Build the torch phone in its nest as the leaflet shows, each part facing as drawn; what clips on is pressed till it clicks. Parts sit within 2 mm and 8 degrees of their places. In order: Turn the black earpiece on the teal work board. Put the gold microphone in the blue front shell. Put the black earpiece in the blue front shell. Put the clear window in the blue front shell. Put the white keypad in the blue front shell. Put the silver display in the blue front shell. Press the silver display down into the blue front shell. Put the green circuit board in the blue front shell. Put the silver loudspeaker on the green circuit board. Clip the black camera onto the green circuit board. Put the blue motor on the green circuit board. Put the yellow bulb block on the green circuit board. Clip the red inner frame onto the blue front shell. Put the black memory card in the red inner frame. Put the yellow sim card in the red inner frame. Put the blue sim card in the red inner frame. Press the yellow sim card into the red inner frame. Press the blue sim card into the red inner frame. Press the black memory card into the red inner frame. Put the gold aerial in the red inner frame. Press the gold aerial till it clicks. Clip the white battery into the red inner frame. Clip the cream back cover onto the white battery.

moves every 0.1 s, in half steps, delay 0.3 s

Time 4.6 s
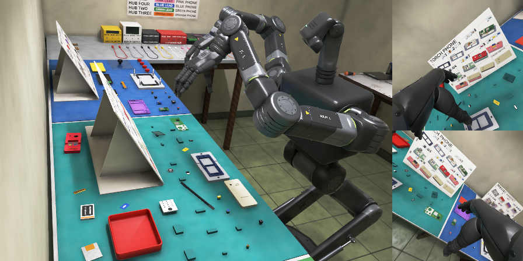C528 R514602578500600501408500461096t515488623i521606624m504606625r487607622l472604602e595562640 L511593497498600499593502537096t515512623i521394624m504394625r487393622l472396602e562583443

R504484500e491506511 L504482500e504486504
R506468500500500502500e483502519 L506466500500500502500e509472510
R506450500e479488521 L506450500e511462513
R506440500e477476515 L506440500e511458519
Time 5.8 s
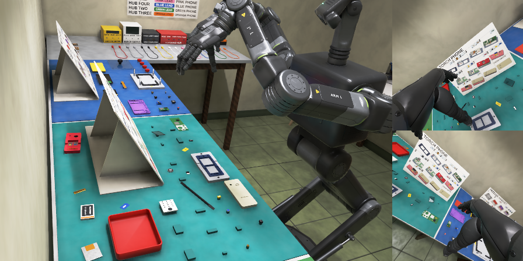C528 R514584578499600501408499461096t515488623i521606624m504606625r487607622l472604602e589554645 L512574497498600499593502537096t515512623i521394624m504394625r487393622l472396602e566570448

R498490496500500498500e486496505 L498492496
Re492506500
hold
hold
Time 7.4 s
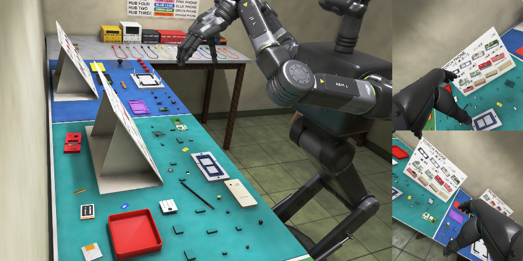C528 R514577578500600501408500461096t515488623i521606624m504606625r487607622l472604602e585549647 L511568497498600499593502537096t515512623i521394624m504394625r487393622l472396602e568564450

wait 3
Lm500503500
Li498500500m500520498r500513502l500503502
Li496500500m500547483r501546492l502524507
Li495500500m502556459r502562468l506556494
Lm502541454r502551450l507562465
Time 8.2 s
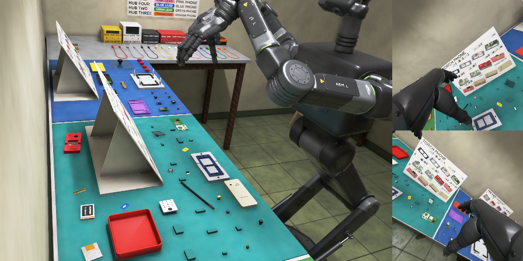C528 R514577578500600501408500461096t515488623i521606624m504606625r487607622l472604602e585549647 L511568497498600499593502537096t515512623i521394624m504394625r487393622l472396602e568564450

Li498500500m502517466r501522456l504540454
Lr501505477l502511463
Ll501500487
Lr501500498l500499496
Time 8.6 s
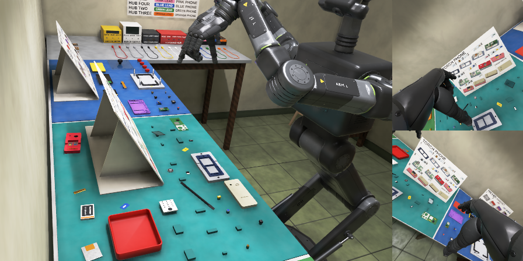C528 R514577578500600501408500461096t515488623i521606624m504606625r487607622l472604602e585549647 L511568497498600499593502537073t515512623i516395624m506453589r489456593l477450597e568564450

Rm500497500 Lr500500498l500499498
Ri498500500m500480498r500487501l500497502 Lr500500498
Ri496500500m500453483r500460494l502476507 Lr500500498
Ri495500500m502444459r502439468l506444494 Lr500500498
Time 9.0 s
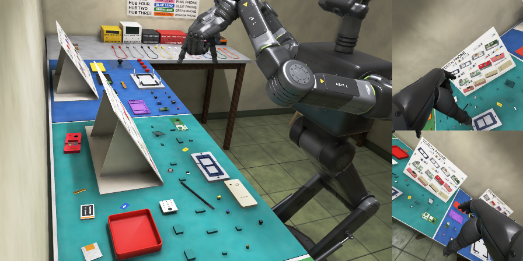C528 R514577578500600501408500461096t515488623i521606624m504606625r487607622l472604602e585549647 L511568497498600499593502537072t515512623i516395624m506457575r490460570l479462562e568564450

Rm502459454r503448451l507438465
Ri498500500m502483466r502474452l505460454 Lr500500498
Rr501494473l502489463
Rr500500490l500500487
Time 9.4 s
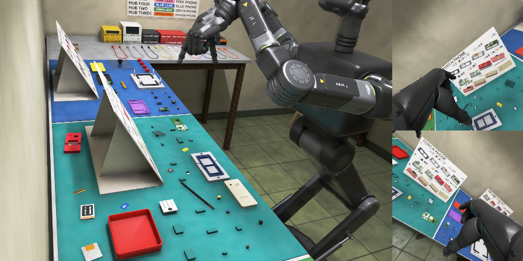C528 R514577578500600501408500461080t515488623i518606624m504560609r487566615l474578609e585549647 L511568497498600499593502537072t515512623i516395624m506457575r490460568l478461560e568564450

R502498496t500501500i499499500r500500497l500501494 Lt500499500i500501500
R500516485500492500500t500506501i499493501 L508522497500502500500t500494502i499506502e501508487
R498542469502480501500t500512501i500489501 L515556496500506500500t500489501i500511501e509520460
R495564456502472501500t500514500i500486499 L520582493500510500500t500486501i500515499e513528445
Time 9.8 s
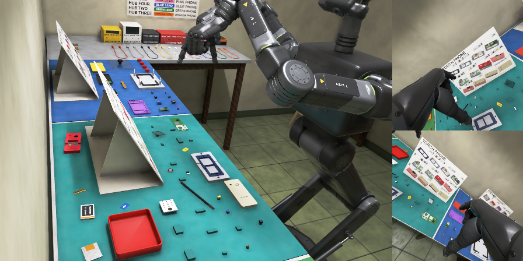C528 R514577578500600501408500461072t515488623i516605624m506543575r490540567l479538562e585549647 L511568497498600499593502537071t515512623i516395624m506457575r490460566l478461560e568564450

R492568453499470502500t500513496i500487492 L522588490502510501500t500488498i500512496e519524441
R493570456500470500500t500510493i500493496 L524590491503510499500t500491493i500508492e520520443
R495566456500470500500i500496493 L523586492501510498500t500495494i500505493e520512448
R497570457500470500500t500502495 L525590491501512498500t500497494e521514452
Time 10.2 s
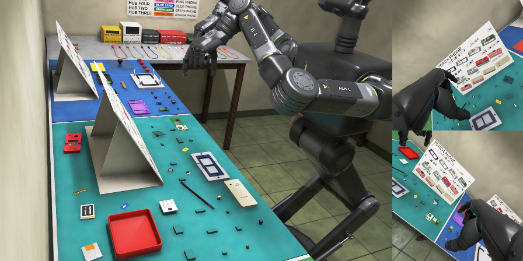C528 R513587572499600501414500449051t515501624i515591624m506543575r490540566l478539559e581553647 L514580496498600499594503533051t515500625i516409625m506457575r490460566l478461560e569567444

R495564456499470502500t500503499i500497499m500500499 L525584491500512500500t500498498i500501500e519524460
R496564455499470502500t499500498i500500499 L526584491500510500500t499499498i499500500e518540469
R496568453500470500500t499500499 L524588495501510498500t497499498i499500499e515552476
R497548466500480500500t500499499 L519564497t500500498
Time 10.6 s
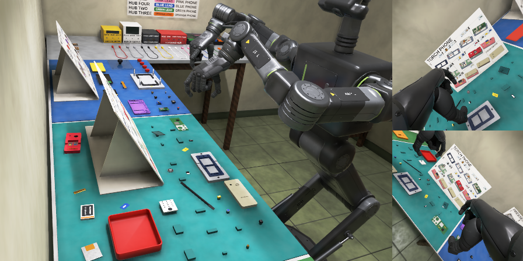C528 R512601564499600501427500432040t515509617i515584617m506543575r490540566l478539559e573563646 L519598494498600499597502526040t516492618i516416617m506457575r490460566l478461560e573571432

R501524483502490501500 L510530498
R502502496
hold
hold
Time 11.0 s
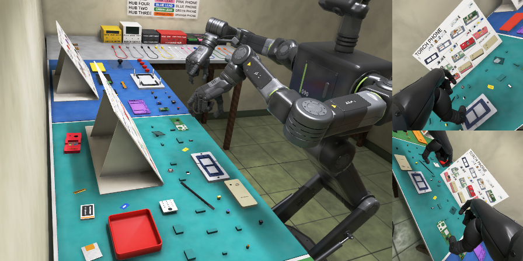C528 R511612556499600500439500421039t515509616i515584616m506543574r490540566l478539559e564578642 L522612493499600499598501521039t514491616i515416616m506457575r490460566l478461560e576579427

hold
hold
R503496499
R503494497 L503496497
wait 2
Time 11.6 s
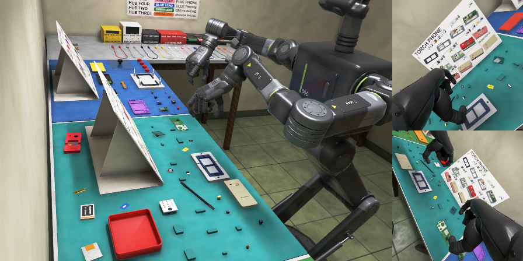C528 R511613556499600501440500420039t515509616i515584616m506543574r490540566l478539559e563579642 L523613493499600500598501521039t515491615i515416616m506457575r490460566l478461560e577579427

hold
R501520483500486500500t500504494i500496494 L515524476501508503500t500496494i501504494
R500544465498472499500t501509491i501491492 L529548454501516503500t501491491i502509491
R498558454498464499500t501511492i501489493 L538566438500520500500t501488492i502511493
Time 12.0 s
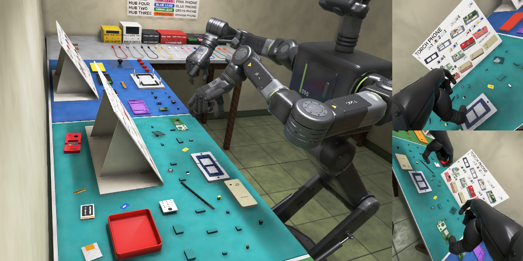C528 R511612556499600501440500420039t515509616i515584616m506543574r490540566l478539559e563580642 L523612493499600500598501521039t515491615i515416616m506457575r490460566l478461560e577579427

R496556453500462500500t501510495i501490496 L538564438500520500500t501489496i501510497
R497556457500462500500t500503498i500497498 L539564441500520500500t500497499i500503499m500500499l500500499
R498554460500462500500t501508498i502492497m500500498r500501498l501501498 L538562442500518500500t501492498i501508497m500500497r500499498l500500498e569528441
R500554459499462502500t500501500i500498500m500500501r500501500l501500500 L538564442502518501500t501500500i500501500m500500499r500499500l501500500e572524444
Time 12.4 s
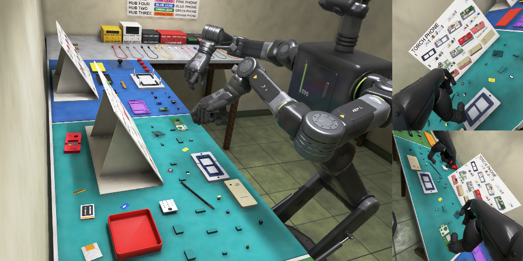C528 R511619550499600500452500412027t516517608i516576609m506543574r490540566l478539559e559589638 L527620485498600500599502512027t516483608i516424608m506457575r490460566l478461560e584585418

R500550461499466502500t501501500i500499501m500500501 L535560445502518501500t501499500m500500501r500500501
R500532474500478500500i500500501m500500501r500500501l500500501 L523538462t500502500i500500501m500500501
Rt501507498i501493497m500500498r500500498l500501499 L512514483500504500500t500499500i500499500m500500501
R503500499t500501500i500501500m500501500r500499500l500500501 Lt500499500
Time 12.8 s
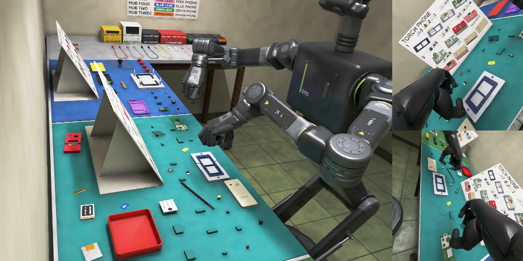C528 R511631541499600500478500403015t517525606i518568606m506543573r490541565l479539558e554601630 L534634473498600500600502499015t517475606i517432606m506457573r490459565l478461559e597591405

Rm500500501 Li500499500
Rr500500501l500500501
hold
R502498496499498502500t500502500i500497500 L503498493500502500500t500498500i500503500
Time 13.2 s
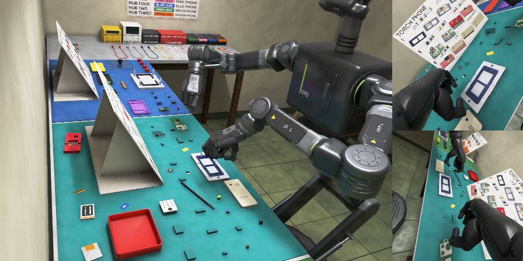C528 R511635538499600500487500401012t517527605i518565606m506543573r490540565l479539559e552605626 L537639468497600501600503494017t517475606i517431607m506457574r490460566l479461560e604593401

R502508490499490502500t500504500i500495500 L509500465500508500500i500502500
R504518480500482500500 L519502432500516500500t500491497i501508497m500500498r500500498l500500498
R505524474502476501500t500503500i500496500 L524504408500520500500t500498500i500501500m500499500r500500499l500500499
R504522471502474501500 L528504405500522500500t500494498i501507498m500500499r500500498l500500499
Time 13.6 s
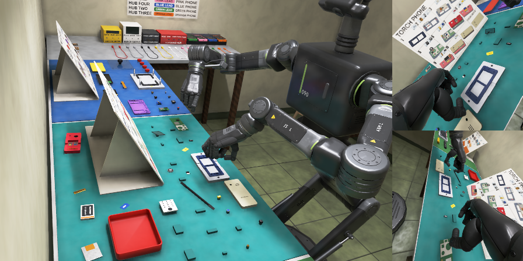C528 R511635538499600499488499401016t517525606i517569607m506543575r490540566l478539560e552605626 L537639468498600500600502493016t517475606i517431607m506457574r490460566l479461560e604593401

R503524473500474500500t500502500 L527504407500520500500t500503502i499499502m500500501r500500501l500500501e582474466
R503524473500476500500t501502499i501496498m500500499l501500499 L526504411500520500500t500499500i500503500
R502524475499476502500t500499500i500499500l501500500 L524502410500520500500t500503501i499497501
R503524477500476500500t500501499i500497499 L523504416500520500500
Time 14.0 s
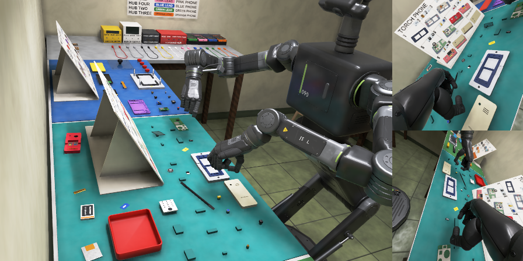C528 R511640533499600500502500400010t517529606i518564608m506543575r490540566l478539560e549609621 L541640452498600500598502481009t517470605i518435607m506456573r490460565l479461559e618590393

R503514484500484500500t500500501i500501501m500500501 L516500444500514500500
Rt500500501i500501501
hold
L501498503
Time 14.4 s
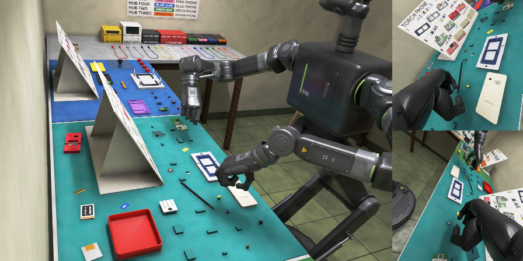C528 R512645528499600499519500402008t517530606i518562607m506543574r490540566l479539560e546612615 L545641434498600501595502467010t517471606i518435607m506457574r490460566l479461560e633586388

hold
hold
hold
R501500503 L504500502
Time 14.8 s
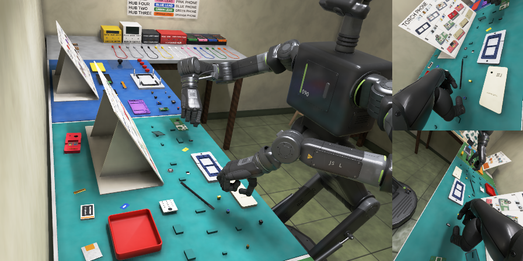C528 R512646527499600500522500403008t517530607i518563608m506543575r490540566l479539560e546613613 L546641430498600501594502465011t517472606i517434607m506457574r490460566l479461560e635585388

L503500503
hold
hold
hold
L512502468500508500500t500498500i500502500
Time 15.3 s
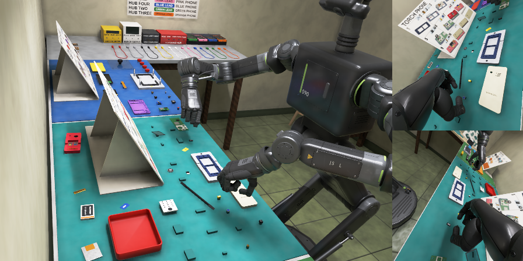C528 R512646527499600500522500403008t517530607i518563608m506543575r490540566l479539560e546613614 L546641431498600501594502465011t517472606i517434607m506457574r490460566l479461560e635586388

L521508437500518500500i500502499
L526510415500522500500t501492497i501508497m500500498r500500498l500500498
L525510417500522500500t500499500i500501500m500500501r499500500l501500500
R502498501 L523510416500522500500t501494498i501506498m500500499r500500499l500500499
L522512418500524500500t500503502i500498502m500500501r500500501l500500501
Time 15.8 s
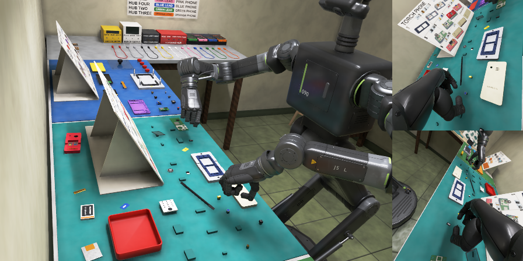C528 R512646527499600499522500402008t517530607i518563608m506543575r490540566l479539560e546613614 L548642425498600501592502460009t517470606i518435607m506457574r490460566l479461560e638585388

L525512417500524500500t500499500i500503500
L522510424499522502500t500503502i500498502e507498499
L514506452
L506500481500506500500i500498501
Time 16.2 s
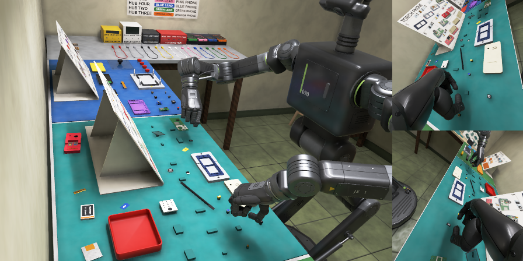C528 R512646527499600500522500402008t517530607i518563608m506543575r490540566l479539560e546613614 L552645407499600501584502446002t518466605i518440606m506457573r490460565l479461559e644585387

Lt500501500
hold
hold
hold
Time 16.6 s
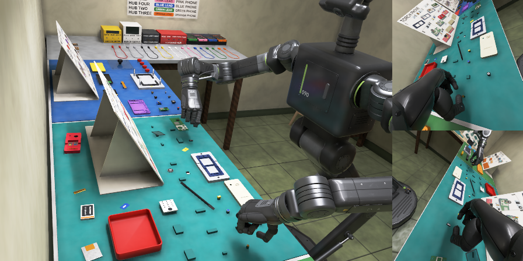C528 R512646527499600500522500402008t517530607i518563608m506543575r490540566l479539560e546613614 L555647397498600502578503438005t518468607i518438608m506457574r490460566l479461559e645585387

hold
L499496502
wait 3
R501510498 L500504500500510500500
R502522496 L498510499500522500500
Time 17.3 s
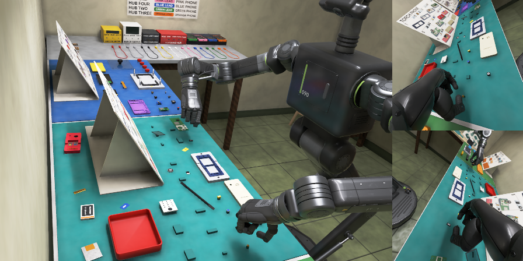C528 R512646527499600500522500402008t517530607i518563608m506543575r490540566l479539560e546613614 L554646397499600502578502438006t518469606i518438608m506457574r490460566l479461560e644585387

R502530494 L496514498500530500500
R501528494 L496514498497530501500
R501528494 L498514499497530501500
R500528496 L498512499500530500500
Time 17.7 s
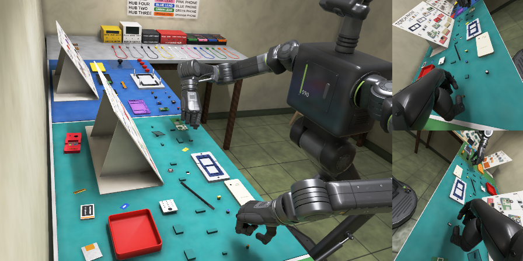C528 R512649527499600500522500402008t517530607i518563608m506543575r490540566l479539560e546614613 L554647396499600502574502432006t518469606i518438608m506457574r490460566l479461560e643586387

R499528497500502500500 L497512501500530500500
R500528496 L498512499500530500500
R500528496 L498512499500530500500
R500526496 L498510499500528500500
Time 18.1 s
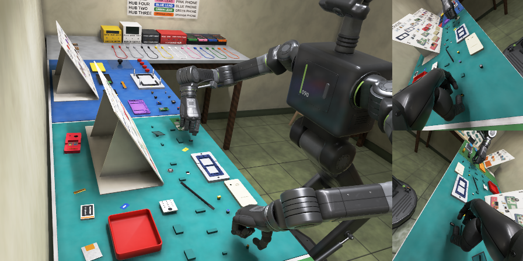C528 R512655525499600500522500403008t517530607i518563608m506543575r490540566l479539560e547616612 L553651395498600501558502418006t518469606i518438608m506457574r490460566l479461560e637589388

R502516496 L500506500
R503504499 L502502501498506499500
L502498501
hold
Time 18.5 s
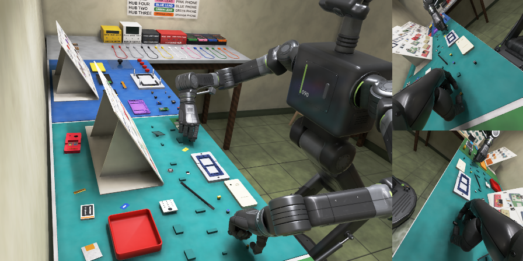C528 R511661524499600500521500402008t517530607i518563608m506543575r490540566l479539560e548619611 L551654394499600502538502408006t518469606i518438608m506457574r490460566l479461560e630591390

hold
R499502502
R500506500
R500508500
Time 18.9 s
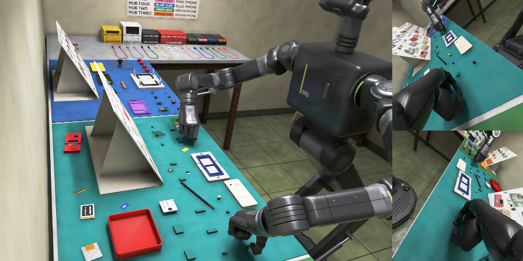C528 R512661524499600500521500402008t517530607i518563608m506543575r490540566l479539560e548619611 L551654394499600501537502407006t518469606i518438608m506457574r490460566l479461560e629591390

hold
R501502503
R501502503
hold
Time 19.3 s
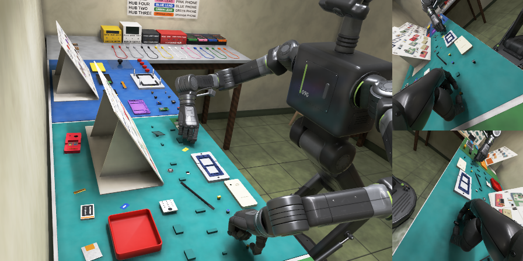C528 R511663524499600500521500402008t517530607i518563608m506543575r490540566l479539560e548619611 L551654394499600501537502407006t518469606i518438608m506457574r490460566l479461560e629591390

R502502501
hold
hold
hold
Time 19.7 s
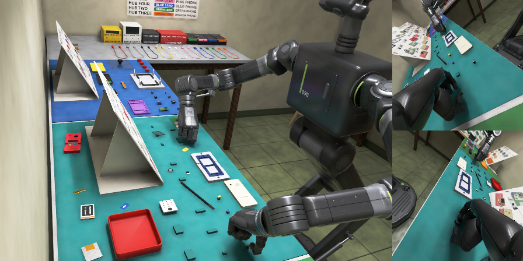C528 R511663524499600500521500402008t517530607i518563608m506543575r490540566l479539560e548620611 L551654394499600501537502407006t518469606i518438608m506457574r490460566l479461560e629591390

hold
R502500501
hold
R501502503i499501500
Rt500505500i500495500
R501500503
hold
Ri500495500
Rt500501500i500495500
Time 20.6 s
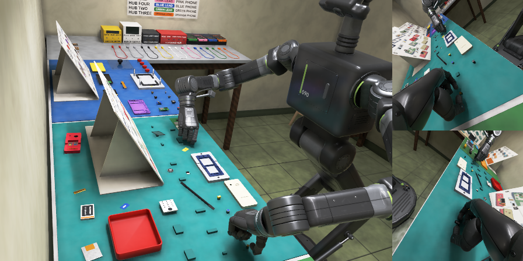C528 R511664524499600499521500402005t517532607i518562608m506543575r490540566l479539560e548620611 L551654394499600501537502407006t518469606i518438608m506457574r490460566l479461560e629591390

Rt500501500
Rt500502500i500495500
Rt500503500i500495500
Rt500503500
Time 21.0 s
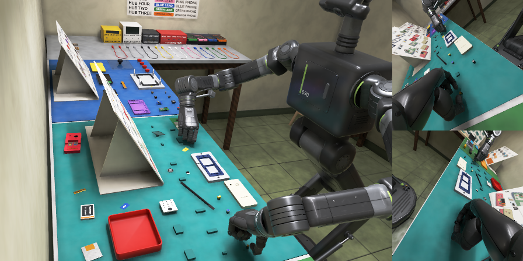C528 R511664524499600499521500402000t517535607i518557608m506543575r490540566l479539560e548620611 L551654394499600501537502407006t518469606i518438608m506457574r490460566l479461560e629591390

R501502503t500500499i500499499m500501499
Rt501503497i501497497m500500497r500500498l500500498
Rr500500497
Rt501504498i501496498m500500497l500500497
Rm500500497r500500497
Rm500500497r500500497l501500498
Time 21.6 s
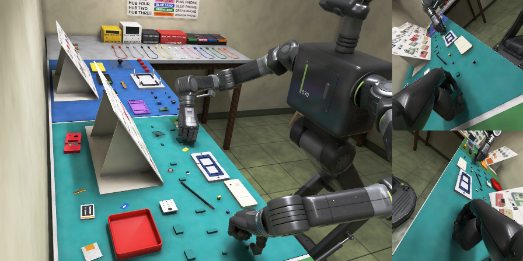C528 R511664524499600500521500402000t517536606i519555608m506544573r490540565l479539559e548620610 L551654394499600501537502407006t518469606i518438608m506457574r490460566l479461560e629591390

Rm500500497l501501498
Rm500500497r500500497l501501498
hold
Rm500500497r500501498l500500498
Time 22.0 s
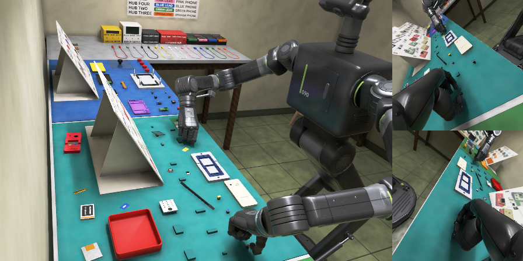C528 R511664524499600500521500402000t518537606i519554607m506543570r490540562l479539556e548620610 L551654394499600501537502407006t518469606i518438608m506457574r490460566l479461560e629591390

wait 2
R501492503m500501499r500501499l500501499 L501500503
R501484503 L501502503
R501478503 L501504503
R501478503 L502506501500502500500
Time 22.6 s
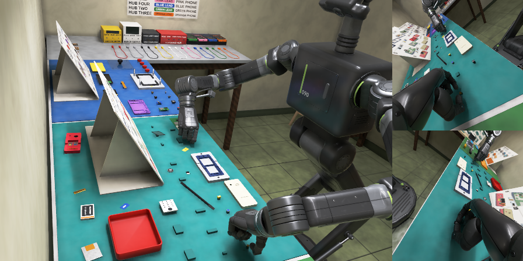C528 R511664524499600500521500402000t518537606i519554607m506543565r490541559l479540553e548620610 L551654394499600501537502407006t518469606i518438608m506457574r490460566l479461560e629591390

R502478501 L502506501
R500476500 L501504503
R502476501 L501502503
R501480503 L501502503
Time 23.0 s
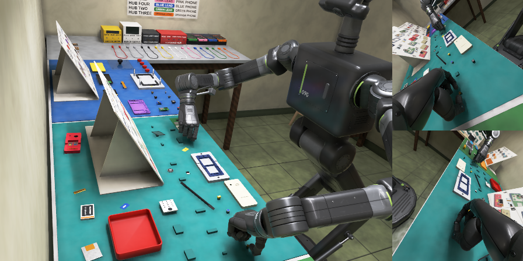C528 R511661524499600500521500402000t518537606i519554607m506544564r490542558l478541552e548619611 L551655394499600501537502407006t518469606i518438608m506457574r490460566l479461560e629592390

R501488503
L502500501
R502496501 L502498501
hold
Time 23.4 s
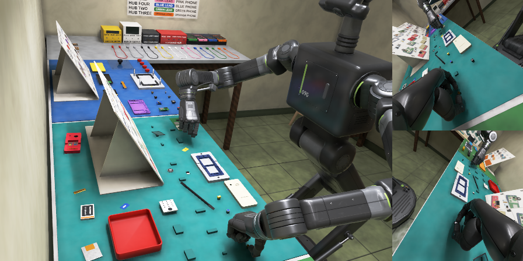C528 R511657524499600500521500402000t518537606i519554607m506544564r490542558l478541552e547617611 L551656394499600501537502407006t518469606i518438608m506457574r490460566l479461560e629592390

hold
hold
Lt500497500i500503500
Lt500495500i500505500
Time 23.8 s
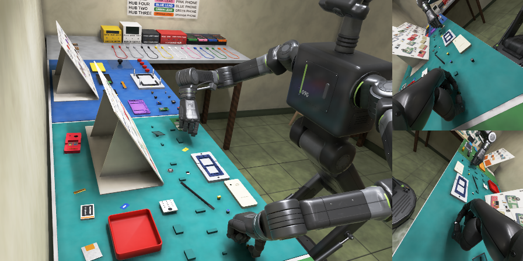C528 R511656524499600500521500402000t518537606i519553607m506544564r490542558l478541552e547617611 L551656394499600501536502407006t518469606i518438608m506457574r490460566l479461560e629593390

Li500505500
Li501505500
Li501505500
Lt500499500i501505500
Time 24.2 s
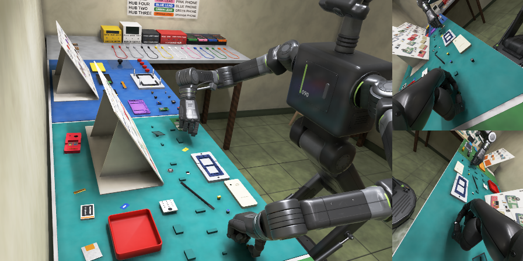C528 R511656524499600500521500402000t518537606i519553607m506544564r490542558l478541552e547617611 L551656394499600501537502407004t518467606i518439608m506457574r490460566l479461560e629592390

Lt500498500i500505499
Lt500497500i500501500
Lt500500499i500502499
Lt500499498i500502498m500500498r500499498l500500498
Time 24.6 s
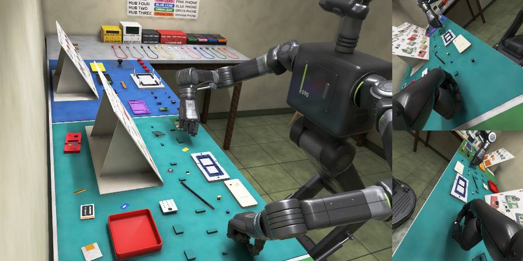C528 R511656524499600500521500402000t518537606i519553607m506544564r490542558l478541552e547617611 L551656394499600501537502407000t518463606i519446608m506457574r490460566l479461560e629592390

Lt500498498i500504498m500500497r500500497
Lm500500497l501500497
Lm500500497r500500497
Ll501499498
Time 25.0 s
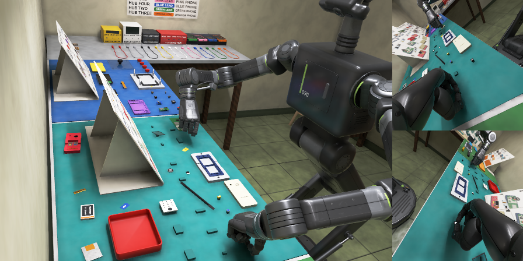C528 R511656524499600500521500402000t518537606i519553607m506544564r490542558l478541552e547617611 L551656394499600501537502407000t518464606i519447608m506457573r490460565l478461559e629592390

Lm500499498r500499498
hold
hold
hold
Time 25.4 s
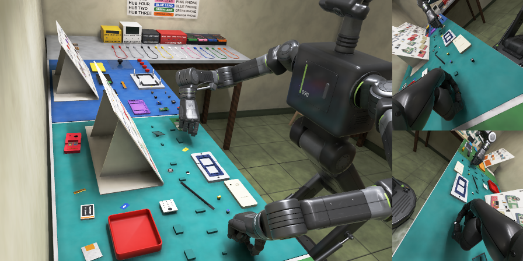C528 R511656524499600500521500402000t518537606i519553607m506544564r490542558l478541552e547617611 L551656394499600501537502407000t517464606i519447608m506457570r490460562l479461556e629592390

L502494501
L502490501
L502484501
L502480501
